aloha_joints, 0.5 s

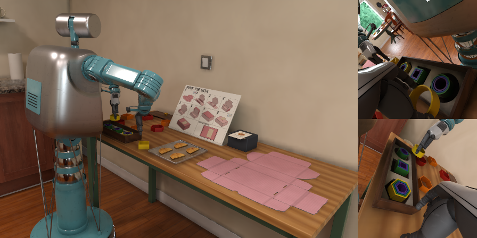R joints 56 87 -85 140 59 -33 -2, 296 -235 71, 0 0 -100, 49 87 0, 37, tips 15 11 125, 15 83 126, 6 43 74. L joints 73 40 -86 116 94 -60 -48, 335 65 81, 1 0 -100, 43 91 0, 34, tips 15 -13 124, 15 -81 126, 6 -44 63. Torso joints 288. Base. Camera -602 -1400 562, 69 67 -28, 71 -71 4
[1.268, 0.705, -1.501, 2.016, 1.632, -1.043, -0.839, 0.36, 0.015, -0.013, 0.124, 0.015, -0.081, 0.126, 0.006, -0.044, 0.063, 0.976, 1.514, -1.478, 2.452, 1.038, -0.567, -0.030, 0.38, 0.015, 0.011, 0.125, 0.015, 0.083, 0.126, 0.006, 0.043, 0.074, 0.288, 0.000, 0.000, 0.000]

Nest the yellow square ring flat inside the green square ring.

[1.233, 0.712, -1.575, 2.169, 1.474, -0.976, -0.660, 0.20, 0.015, -0.027, 0.123, 0.016, -0.067, 0.124, 0.006, -0.044, 0.063, 0.881, 1.711, -1.560, 2.389, 1.017, -0.320, -0.050, 0.38, 0.015, 0.012, 0.125, 0.015, 0.083, 0.126, 0.006, 0.043, 0.073, 0.289, 0.000, 0.000, 0.000]
